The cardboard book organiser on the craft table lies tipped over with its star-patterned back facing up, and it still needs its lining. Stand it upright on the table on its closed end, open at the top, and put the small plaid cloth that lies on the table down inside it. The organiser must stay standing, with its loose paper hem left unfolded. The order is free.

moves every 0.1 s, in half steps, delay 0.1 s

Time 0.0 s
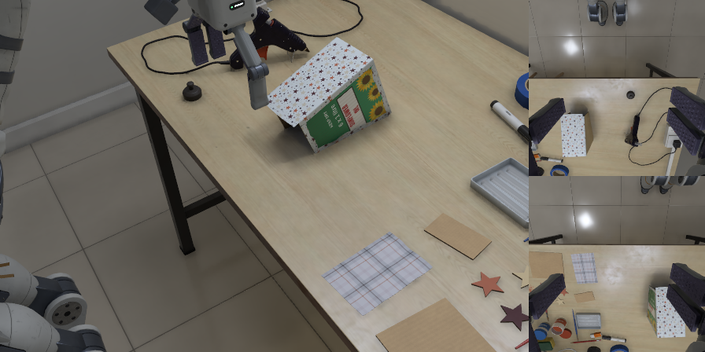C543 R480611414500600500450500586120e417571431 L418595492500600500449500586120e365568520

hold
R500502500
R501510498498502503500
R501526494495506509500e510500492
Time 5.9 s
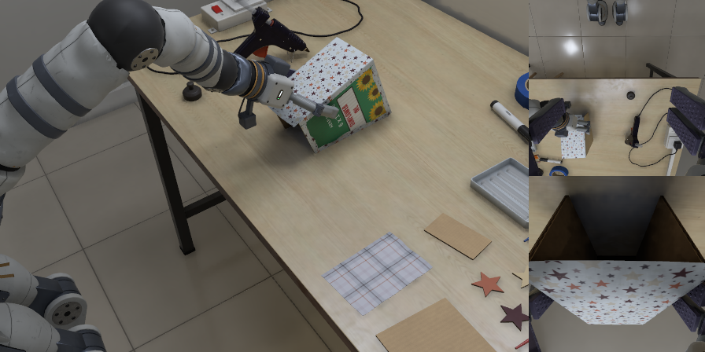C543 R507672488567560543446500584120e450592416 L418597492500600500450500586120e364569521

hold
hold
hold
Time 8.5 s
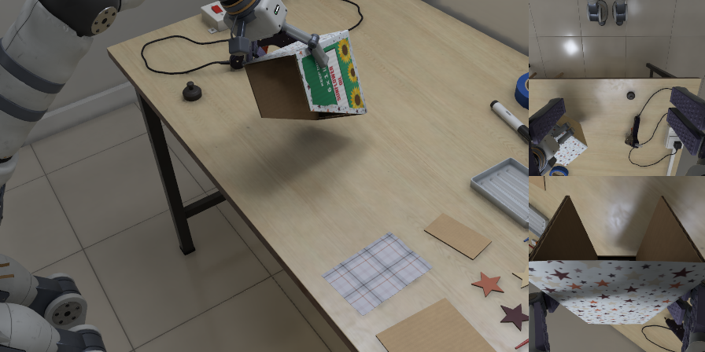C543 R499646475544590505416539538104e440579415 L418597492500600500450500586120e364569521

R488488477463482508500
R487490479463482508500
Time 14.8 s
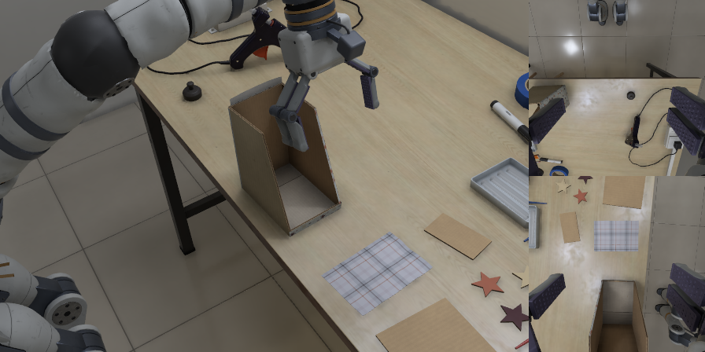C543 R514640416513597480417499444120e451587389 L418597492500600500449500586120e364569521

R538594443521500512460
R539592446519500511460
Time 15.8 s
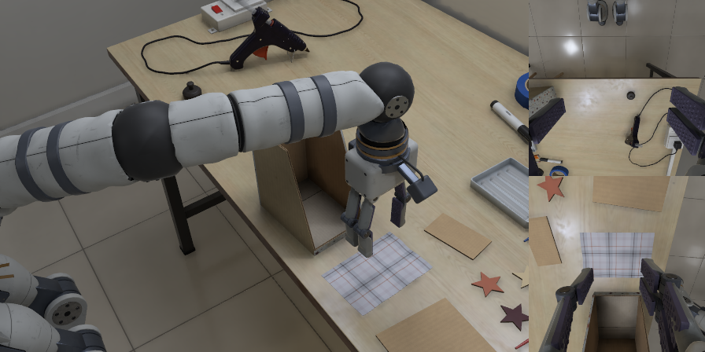C543 R525667400500600500418500443060e459607383 L418597492500600500450500586120e364569521

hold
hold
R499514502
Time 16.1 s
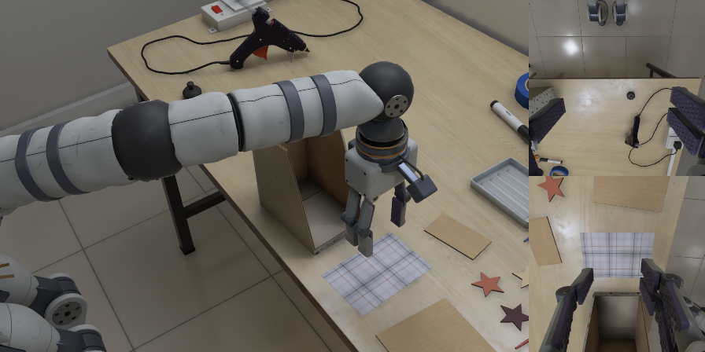C543 R525667400500600500418500443060e459607383 L418597492500600500450500586120e364569521

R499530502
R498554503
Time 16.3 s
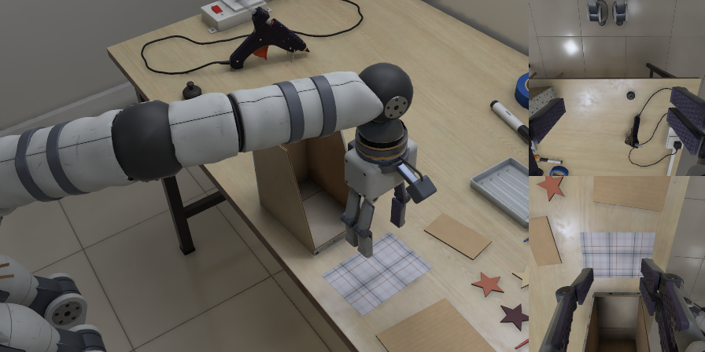C543 R525671400500600500418500443060e459608382 L418597492500600500450500586120e364569521

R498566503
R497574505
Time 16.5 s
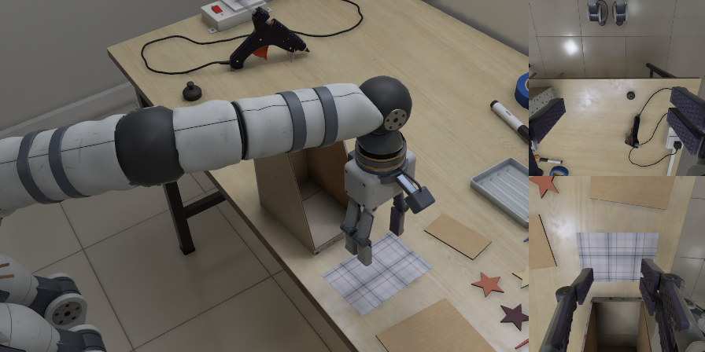C543 R524678400500600500418500443060e460610382 L418597492500600500450500586120e364569521

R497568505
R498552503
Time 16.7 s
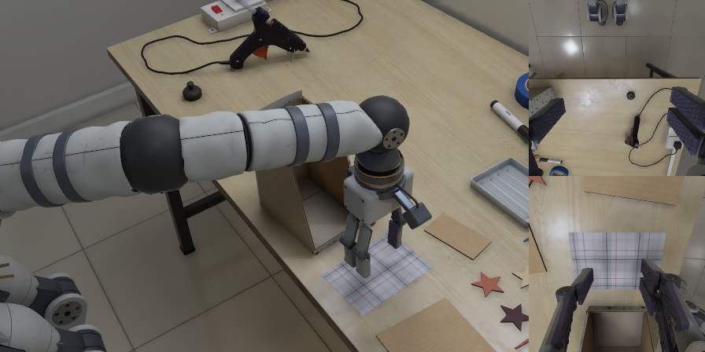C543 R524683401500600500418500443060e460613382 L418597492500600500450500586120e364569521

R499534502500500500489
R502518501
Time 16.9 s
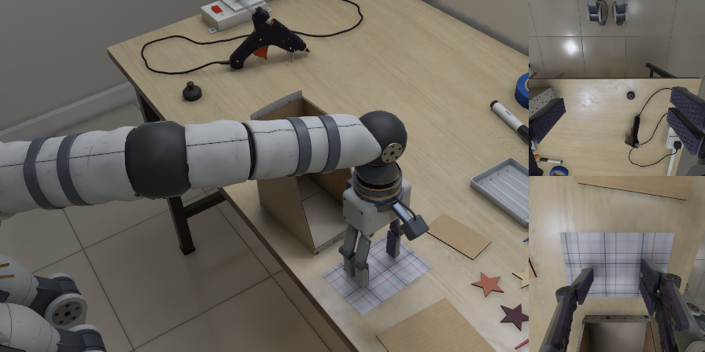C543 R524687401500600500418500443060e461614382 L418597492500600500450500586120e364569521

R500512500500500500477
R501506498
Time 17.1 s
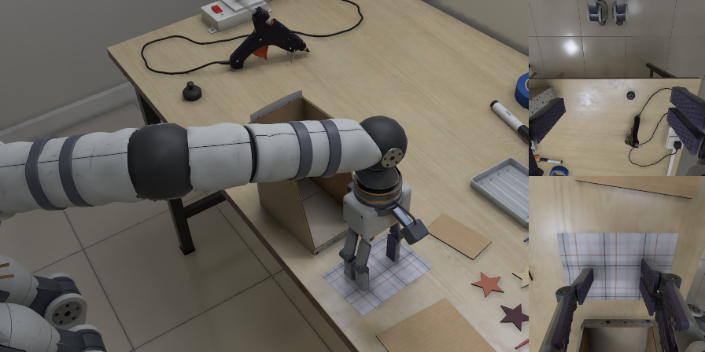C543 R524687401500600500418500443040e461615382 L418597492500600500450500586120e364569521

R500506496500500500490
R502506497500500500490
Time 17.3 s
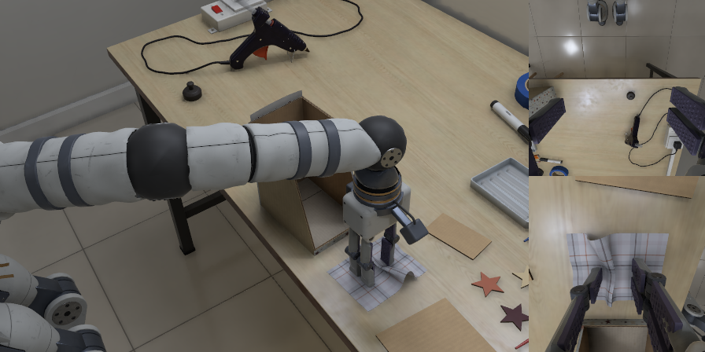C543 R524687401500600500418500443038e461615382 L418597492500600500450500586120e364569521

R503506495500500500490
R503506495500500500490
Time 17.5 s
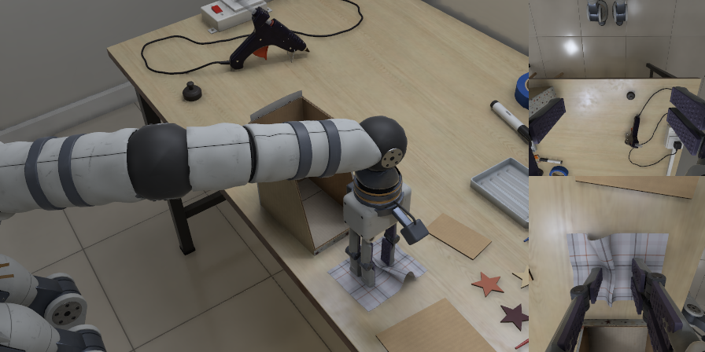C543 R524687401500600500418500443038e461615382 L418597492500600500450500586120e364569521

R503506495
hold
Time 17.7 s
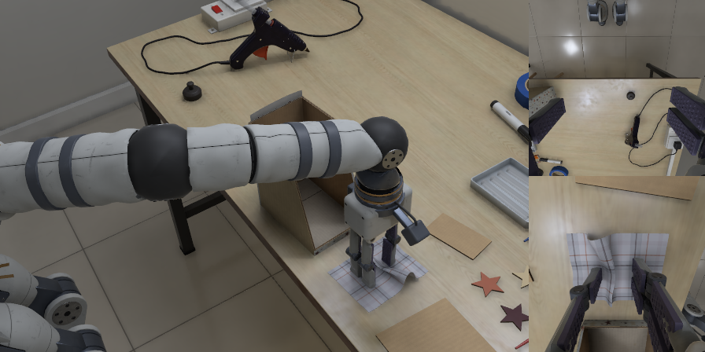C543 R524687400500600500418500443029e461615382 L418597492500600500450500586120e364569521

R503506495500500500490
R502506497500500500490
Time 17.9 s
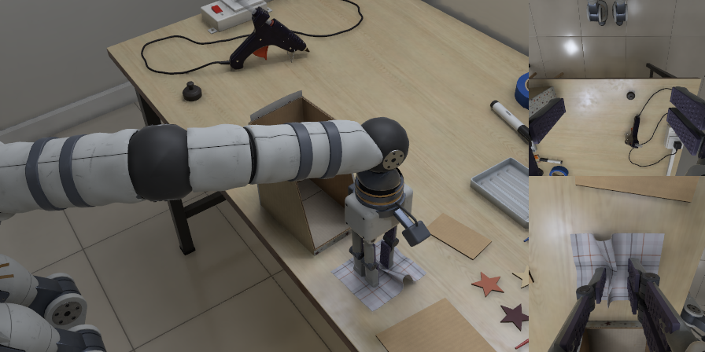C543 R524688400500600500418500443025e461615382 L418597492500600500450500586120e364569521

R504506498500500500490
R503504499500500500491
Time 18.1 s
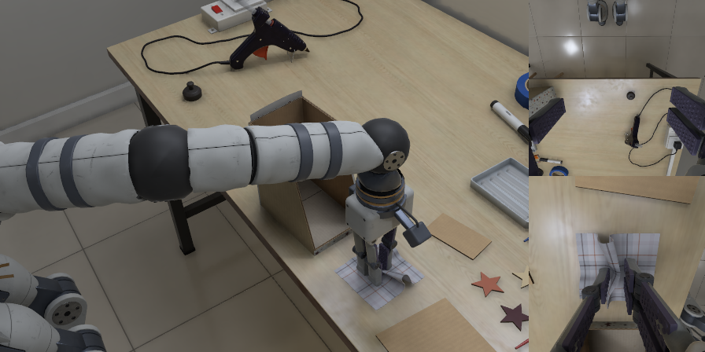C543 R525688400500600500418500443015e461616382 L418597492500600500450500586120e364569521

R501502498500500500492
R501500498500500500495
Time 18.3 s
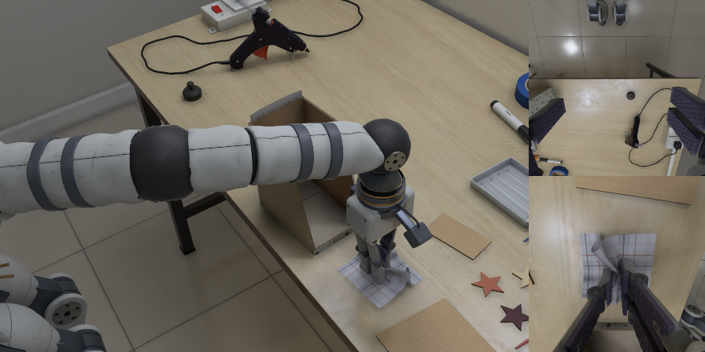C543 R525688400500600500418500443003e461616383 L418597492500600500450500586120e364569521

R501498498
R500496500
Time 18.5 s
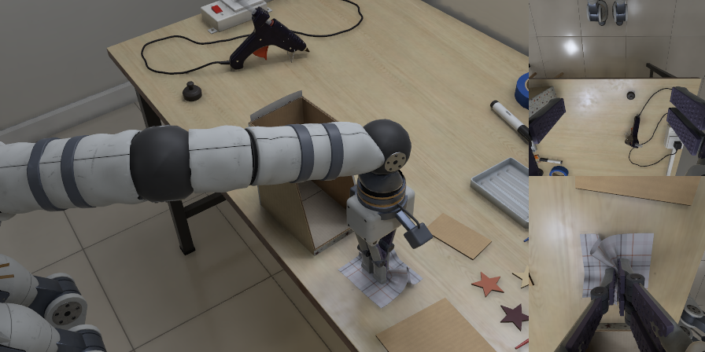C543 R525688400500600500418500443003e461616383 L418597492500600500450500586120e364569521

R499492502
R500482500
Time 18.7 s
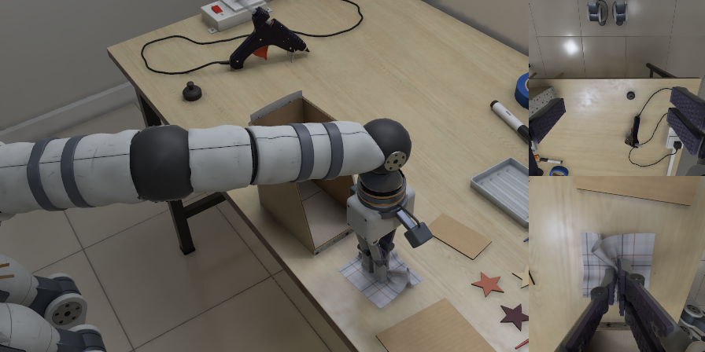C543 R525687400500600500418500443003e461615382 L418597492500600500450500586120e364569521

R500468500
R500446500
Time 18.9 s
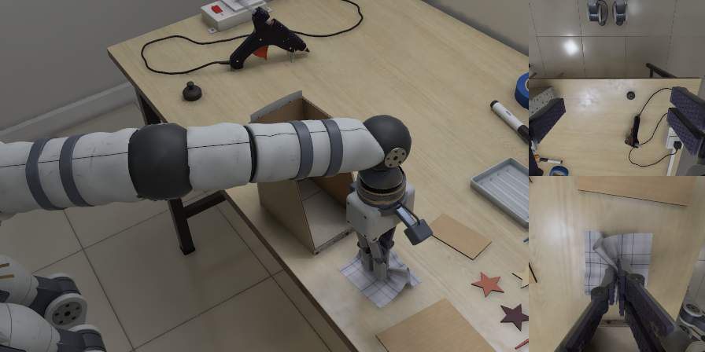C543 R525684400500600500418500443003e461614382 L418597492500600500450500586120e364569521

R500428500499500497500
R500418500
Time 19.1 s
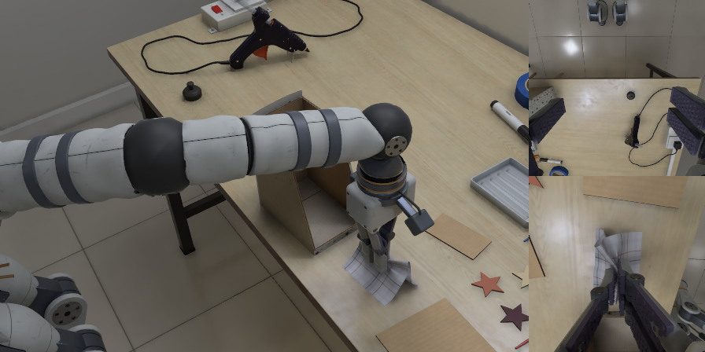C543 R525678400501600500418501443003e460611382 L418597492500600500450500586120e364569521

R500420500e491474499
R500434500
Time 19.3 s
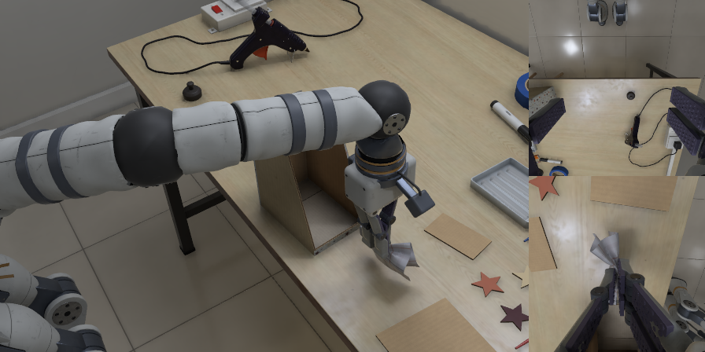C543 R525669400502600500418502443003e459607382 L418597492500600500450500586120e364569521

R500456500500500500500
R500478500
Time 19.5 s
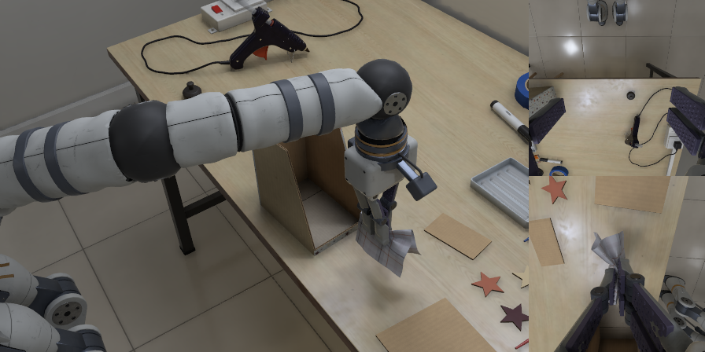C543 R525664400502600500418502443003e459606382 L418597492500600500450500586120e364569521

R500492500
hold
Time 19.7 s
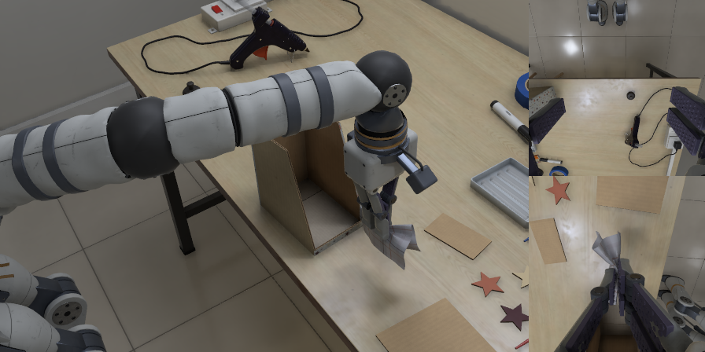C543 R525663400502600500418502443003e459606382 L418597492500600500450500586120e364569521

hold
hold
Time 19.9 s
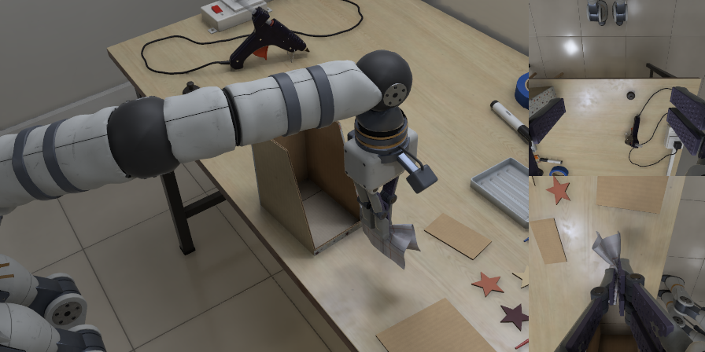C543 R525663400502600500418502443003e459606382 L418597492500600500450500586120e364569521

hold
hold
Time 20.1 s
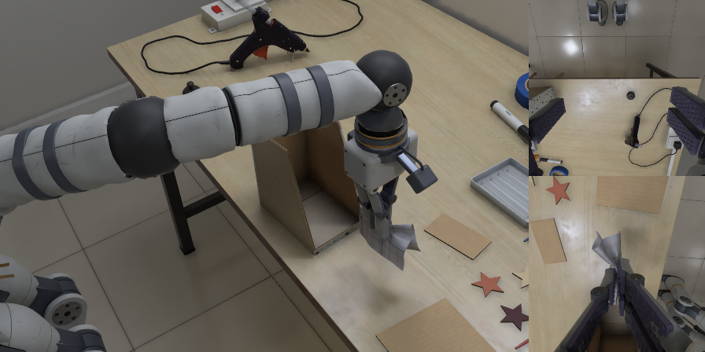C543 R525663400502600500418502443003e459606382 L418597492500600500450500586120e364569521

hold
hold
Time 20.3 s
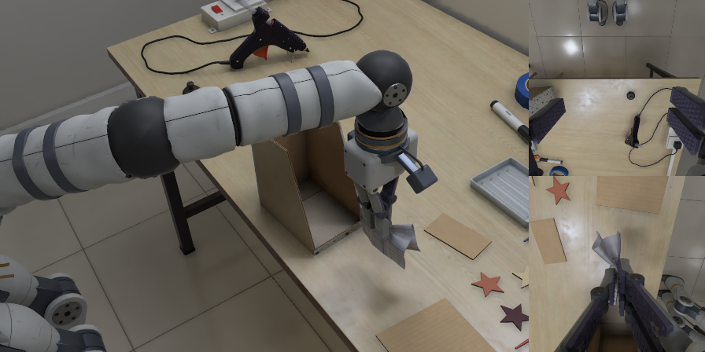C543 R525663400502600500418502443003e459606382 L418597492500600500450500586120e364569521

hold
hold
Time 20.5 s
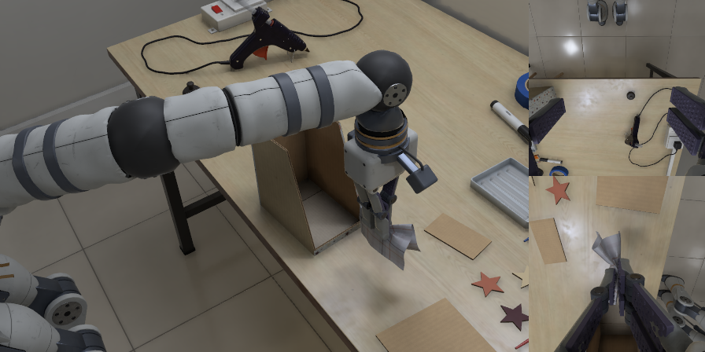C543 R525663400502600500418502443003e459606382 L418597492500600500450500586120e364569521

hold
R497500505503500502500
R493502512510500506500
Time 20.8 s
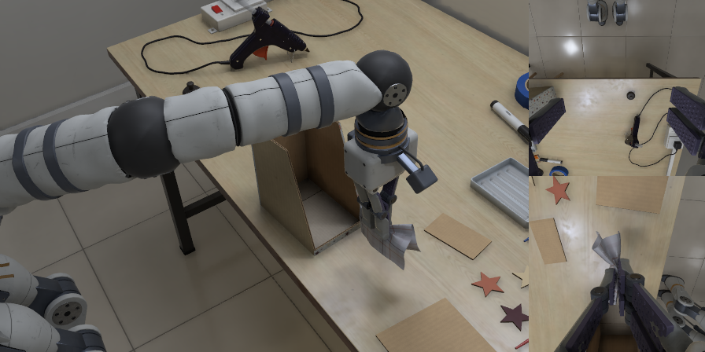C543 R525663400502600500418502443003e459606382 L418597492500600500450500586120e364569521

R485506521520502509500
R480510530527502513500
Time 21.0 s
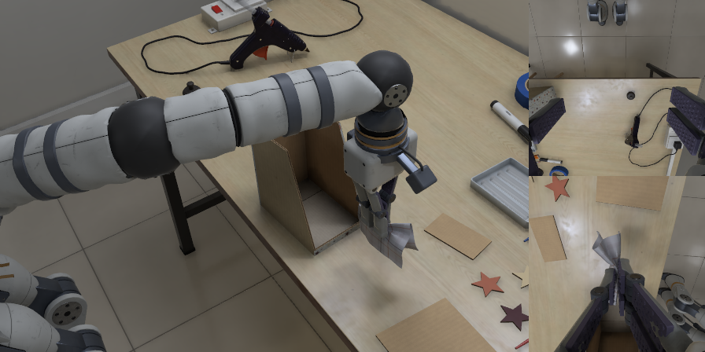C543 R524663401499600504417502444003e459607382 L418597492500600500450500586120e364569521

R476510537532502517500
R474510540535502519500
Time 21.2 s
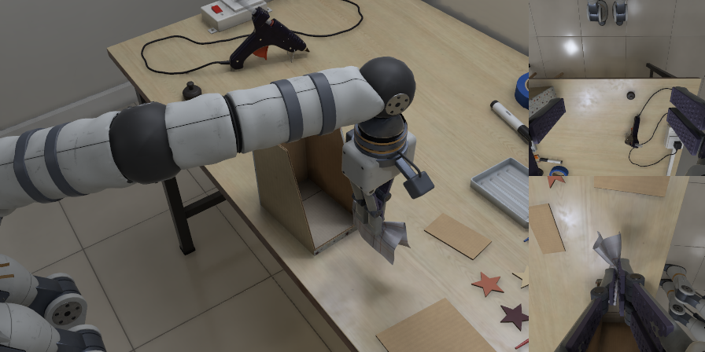C543 R522665404495599514417503445003e459609381 L418597492500600500450500586120e364569521

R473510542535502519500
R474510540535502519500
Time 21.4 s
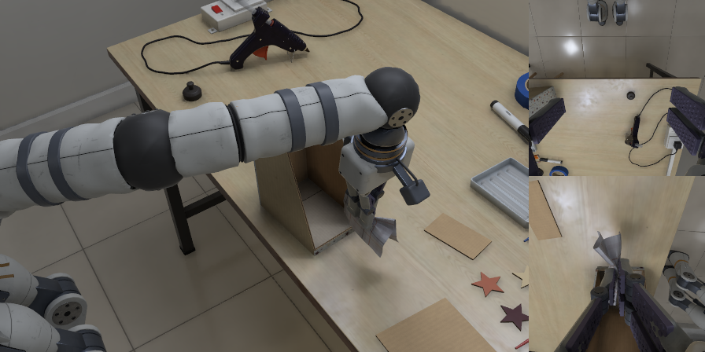C543 R519665408489596525416504446003e460611380 L418597492500600500450500586120e364569521

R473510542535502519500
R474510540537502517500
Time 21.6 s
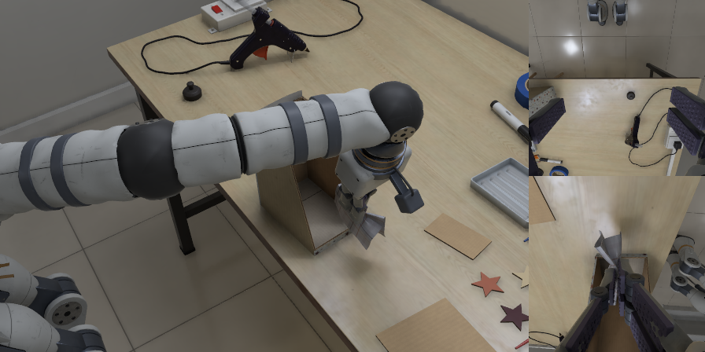C543 R517666412483592536416505447003e460614379 L418597492500600500450500586120e364569521

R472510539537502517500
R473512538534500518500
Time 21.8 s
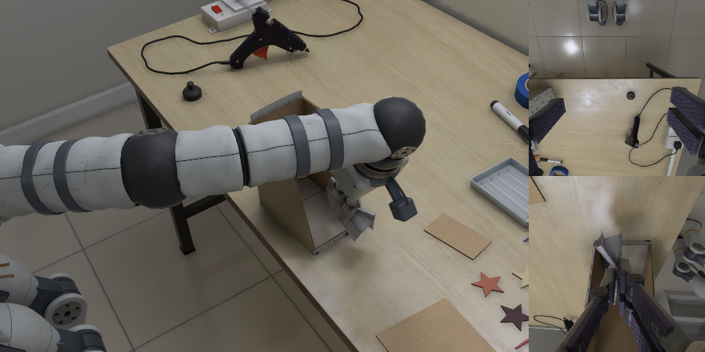C543 R513668417477584550415507448003e460616377 L418597492500600500450500586120e364569521

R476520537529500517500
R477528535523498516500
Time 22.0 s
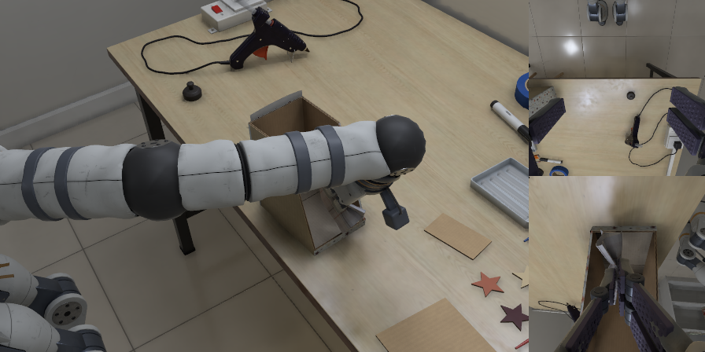C543 R511669420473578556414507449003e461619377 L418597492500600500450500586120e364569521

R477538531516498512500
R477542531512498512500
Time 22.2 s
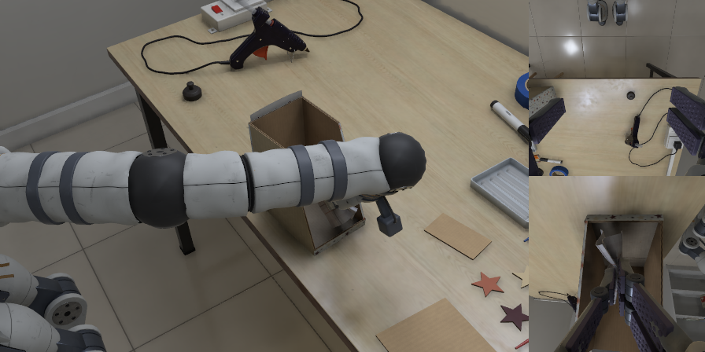C543 R509673424468572562414506449003e461622377 L418597492500600500450500586120e364569521

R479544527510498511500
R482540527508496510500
